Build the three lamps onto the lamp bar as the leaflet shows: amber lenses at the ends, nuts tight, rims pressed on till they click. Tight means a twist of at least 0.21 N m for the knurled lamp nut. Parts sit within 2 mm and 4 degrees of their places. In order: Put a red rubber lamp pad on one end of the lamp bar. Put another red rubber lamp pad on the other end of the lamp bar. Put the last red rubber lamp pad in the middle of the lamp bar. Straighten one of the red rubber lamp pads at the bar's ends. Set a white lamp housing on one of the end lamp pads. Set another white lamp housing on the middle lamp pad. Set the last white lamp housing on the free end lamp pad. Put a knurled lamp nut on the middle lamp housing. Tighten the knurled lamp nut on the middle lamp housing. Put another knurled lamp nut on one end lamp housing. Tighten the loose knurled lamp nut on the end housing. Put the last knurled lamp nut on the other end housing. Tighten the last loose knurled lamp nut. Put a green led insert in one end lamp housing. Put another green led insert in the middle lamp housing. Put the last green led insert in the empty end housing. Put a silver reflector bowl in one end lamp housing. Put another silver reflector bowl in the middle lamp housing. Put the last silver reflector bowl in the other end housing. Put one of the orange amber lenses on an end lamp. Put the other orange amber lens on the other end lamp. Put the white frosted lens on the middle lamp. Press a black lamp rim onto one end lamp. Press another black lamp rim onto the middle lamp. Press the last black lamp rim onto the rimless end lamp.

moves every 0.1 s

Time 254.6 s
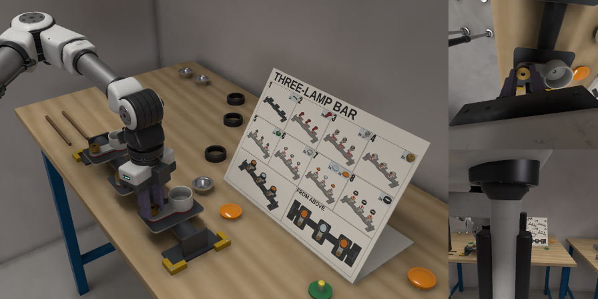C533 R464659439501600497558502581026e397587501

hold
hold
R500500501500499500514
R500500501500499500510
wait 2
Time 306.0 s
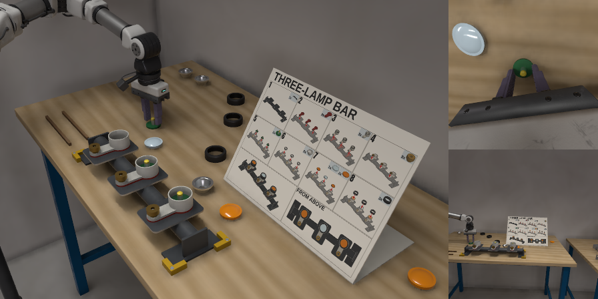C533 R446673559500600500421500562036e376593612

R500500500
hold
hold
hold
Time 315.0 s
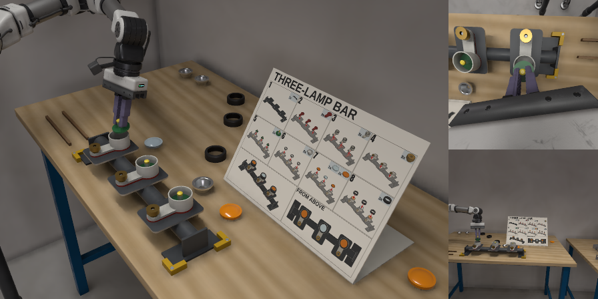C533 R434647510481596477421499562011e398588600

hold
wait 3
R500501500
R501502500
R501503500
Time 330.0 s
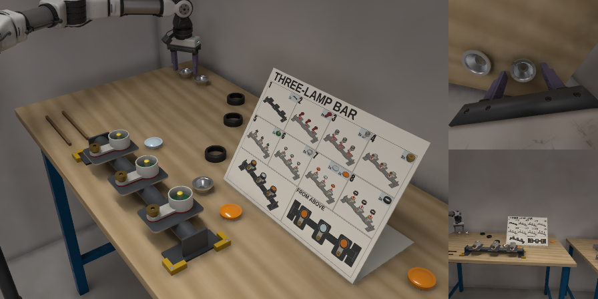C533 R463672650500600500408500539056e382603609

R500500500500500500460
R500500500500500500460
R500500500500500500490
R500500500500500500490
R500500500500500500490
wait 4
R500490500
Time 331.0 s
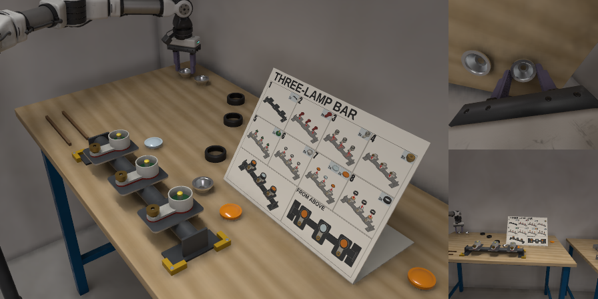C533 R463672650500600500408500539051e382603609

R500480500
R500477500
R500480500
R500488500
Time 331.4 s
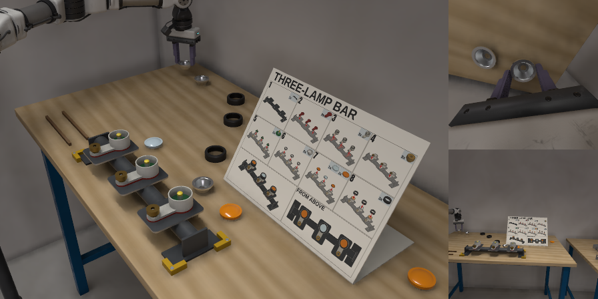C533 R463663650500600500408500539051e382599610

R500496500
hold
hold
R498498491
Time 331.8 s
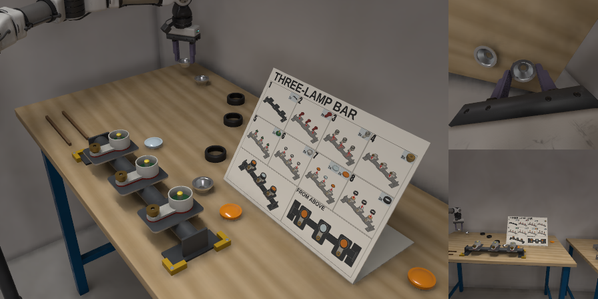C533 R463662650500600500408500539051e382598610

R495496480500501501500
R492493468
R490491459499501500500
R489490453499502500500
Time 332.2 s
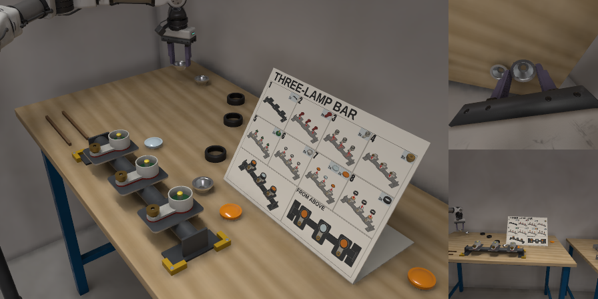C533 R459659635500600501409500541051e373595613

R489489450499503500500
R488488448499503500500
R488487447499502501500e485495503
R488487447499503501500e490496502
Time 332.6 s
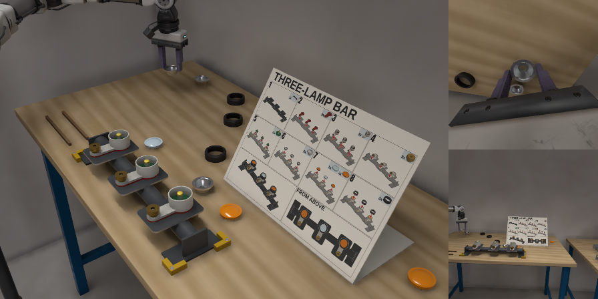C533 R455654612500600501410500545051e365591615

R488487448499503501500e492493501
R489487448499503500500e495491500
R489487448499503500500e499490499
R489487448499503501500
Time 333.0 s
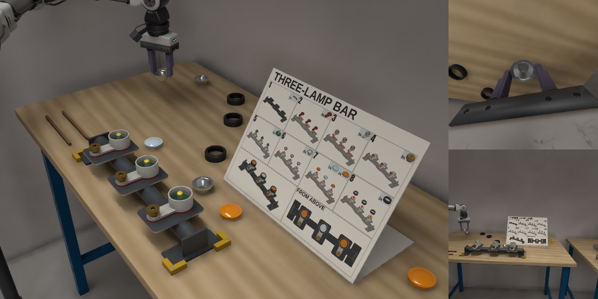C533 R450648590500600501413500549051e363588615

R488487448499504501500
R488487448500504500500
R488487448500503500500
R488488448499503501500
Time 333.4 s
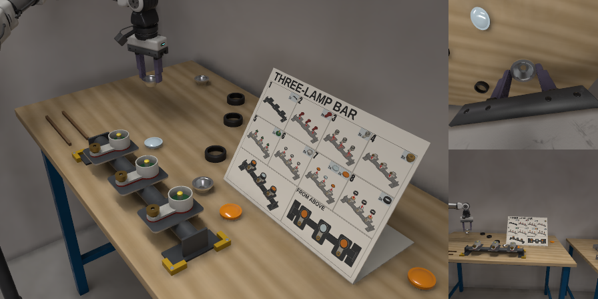C533 R445643567500600501415500553051e366583613

R489489448499504501500
R489490448499504500500
R488491448499503500500
R488493448500503500500
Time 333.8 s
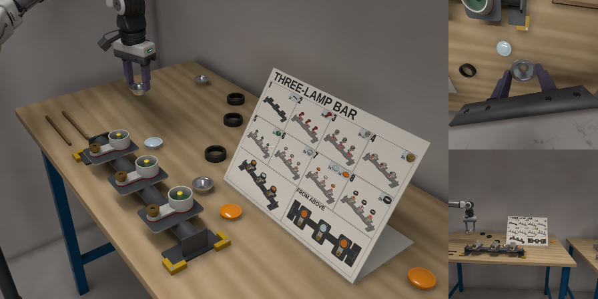C533 R440639544500600500418500557051e375579610

R488494448500503500500
R488496448
R488498448499502501500
R489503451499503501500
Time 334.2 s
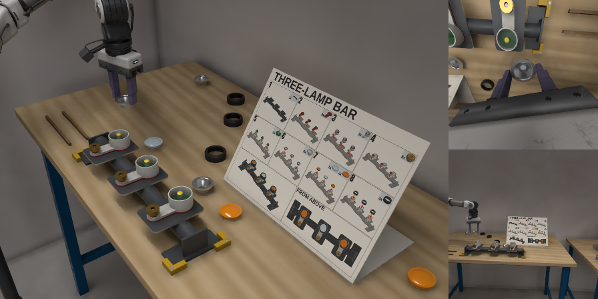C533 R436637522500600500420500560051e390575602

R490509457
R493515467500501500500
R495519478
R497518489499501500500
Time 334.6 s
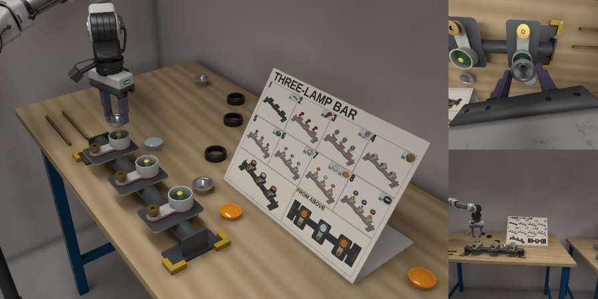C533 R433644509499600500421499562051e402575594

R499515497
R500508500
hold
R500500500
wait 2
R501501500
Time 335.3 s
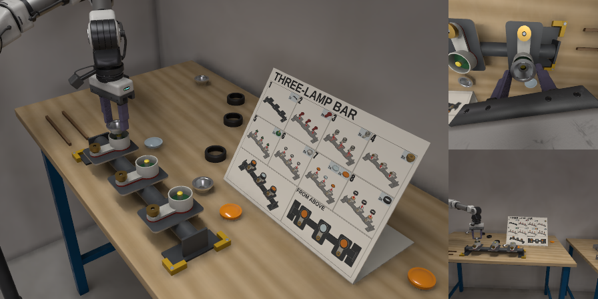C533 R433647508500600500422500562051e403577594

R502502500
R501502500
R500503500
R500505500
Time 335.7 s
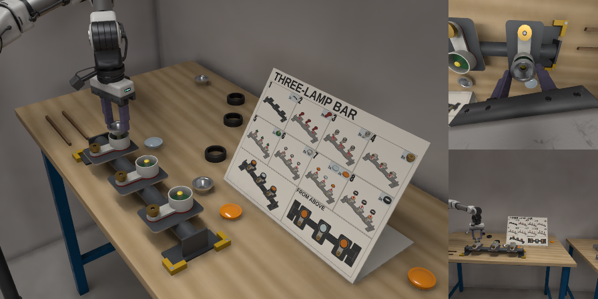C533 R433648508499600500422500562051e404578593

R500506500
R500507500
R500507500
R500507500
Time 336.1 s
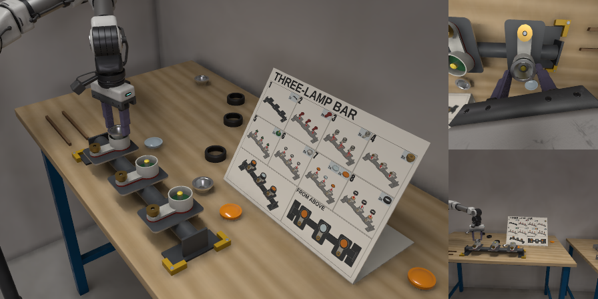C533 R433651508499600500422500562051e404579593

R500507500
R500506500
R500505500
hold
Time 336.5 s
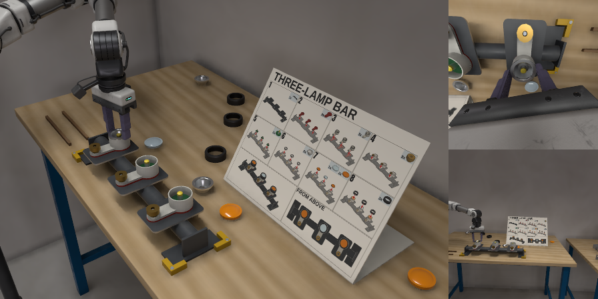C533 R433654508499600500422500562051e405580593

hold
R500501500500500500514
hold
hold
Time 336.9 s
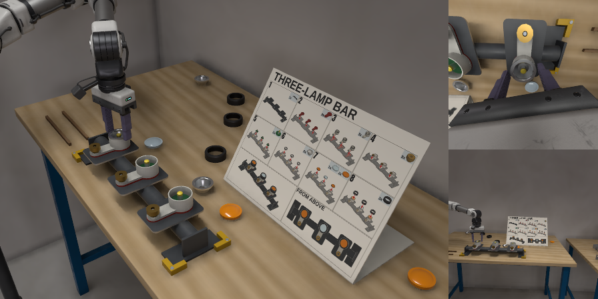C533 R433654508500600500422500562064e405580593

hold
hold
hold
R501491502
R502482505501500500505
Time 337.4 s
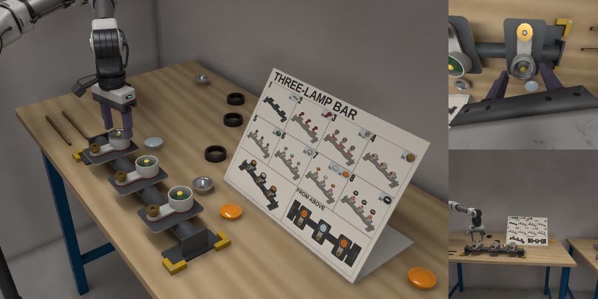C533 R434651509500600500422500562065e404580594

R505479513
R509481523500500500500
R513485535
R516490543
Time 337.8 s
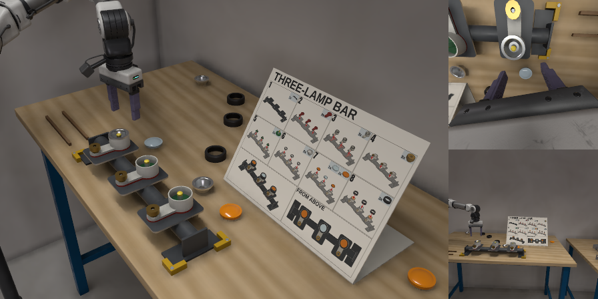C533 R438644521500600500422500562070e396577599

R518495546
R519498547
R519501548
R519502548
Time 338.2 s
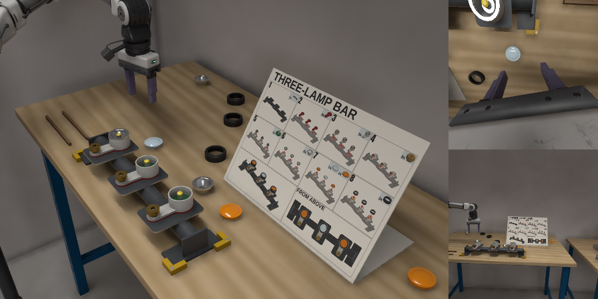C533 R445643542499600500422500562070e384579606

R519503548500500499500
R519504548
R518505548
R518505548
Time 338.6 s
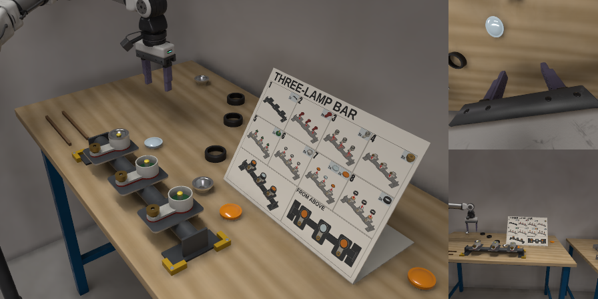C533 R453645563500600499422500562070e376582610

R519506548
R519506548
R519507547
R519508547
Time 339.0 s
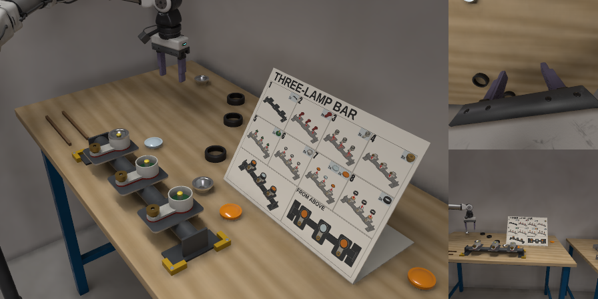C533 R461648584499600499422500562070e375585611

R519508547
R519508547501500499500
R519509547
R519510548
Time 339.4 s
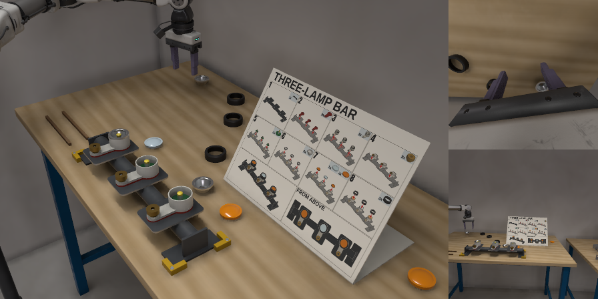C533 R469652605500600500422500562070e378589611

R519511547
R519513546
R518516543
R516517539
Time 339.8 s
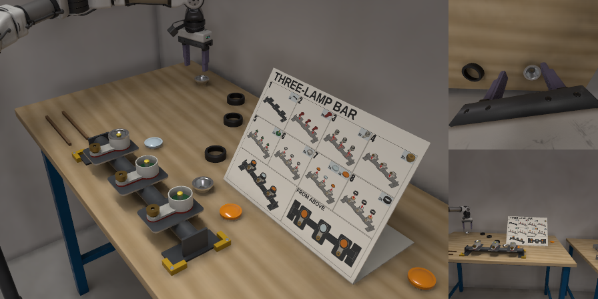C533 R476658625499600499422500562070e386594607

R513519530
R510520521
R506518512
R503514505
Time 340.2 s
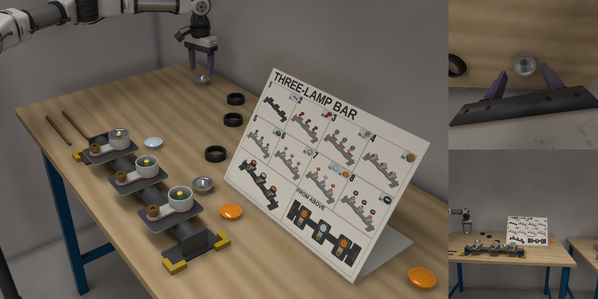C533 R479666633500600500422500562070e394599603

R501508501
hold
hold
hold
hold
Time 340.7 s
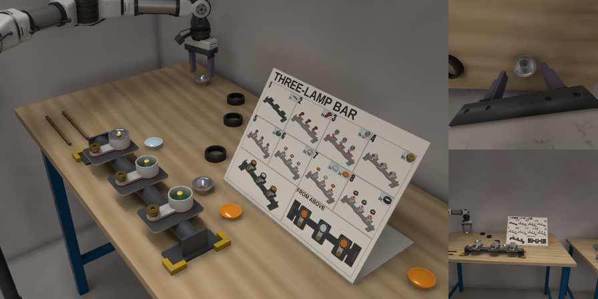C533 R479667633500600500422500562070e394600603

R500506501
R499511502
R499512501
R499509501
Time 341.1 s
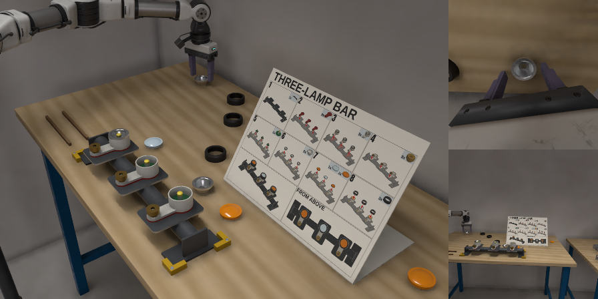C533 R478672634500600500422500562070e394602603

R499506501
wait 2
R500500500500500500460
R500500500500500500460
R500500500500500500460
hold
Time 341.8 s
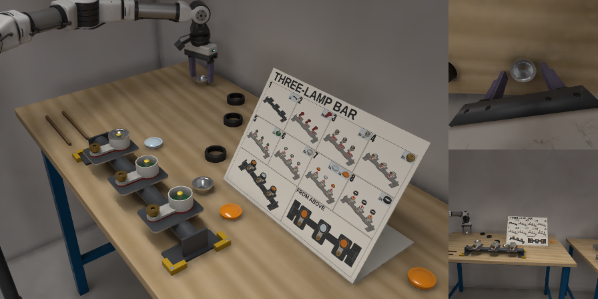C533 R478672634500600500422500562064e394603603

hold
R500500500500500500460
R500500500500500500490
R500500500500500500490
R500500500500500500490
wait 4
